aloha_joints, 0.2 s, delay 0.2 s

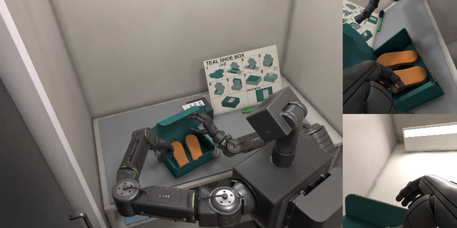R joints 44 34 -76 120 -70 -60 114, 510 3 249, 88 47 -11, 18 -12 98, 44, tips 12 11 104, 18 68 105, 3 68 105, -10 68 102, -23 70 92. L joints 88 49 -93 95 110 -61 -43, 514 154 129, -3 9 -100, -13 99 9, 42, tips 13 -12 104, 18 -67 106, 3 -67 105, -10 -68 103, -23 -69 92. Torso joints 728. Base. Camera -301 579 1203, 64 -38 -67, -57 -81 -9
[1.529, 0.858, -1.618, 1.654, 1.916, -1.072, -0.748, 0.53, 0.013, -0.012, 0.104, 0.018, -0.067, 0.106, 0.003, -0.067, 0.105, -0.010, -0.068, 0.103, -0.023, -0.069, 0.092, 0.775, 0.601, -1.328, 2.099, -1.227, -1.048, 1.989, 0.55, 0.012, 0.011, 0.104, 0.018, 0.068, 0.105, 0.003, 0.068, 0.105, -0.010, 0.068, 0.102, -0.023, 0.070, 0.092, 0.728, 0.000, 0.000, 0.000]

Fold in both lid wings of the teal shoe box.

[1.588, 0.968, -1.648, 1.727, 1.900, -0.957, -0.464, 0.54, 0.013, -0.011, 0.104, 0.018, -0.068, 0.106, 0.003, -0.067, 0.105, -0.010, -0.069, 0.103, -0.023, -0.069, 0.092, 0.748, 0.650, -1.294, 2.155, -1.139, -1.072, 2.018, 0.54, 0.012, 0.011, 0.104, 0.018, 0.067, 0.105, 0.003, 0.068, 0.105, -0.010, 0.068, 0.102, -0.023, 0.070, 0.092, 0.726, 0.000, 0.000, 0.000]
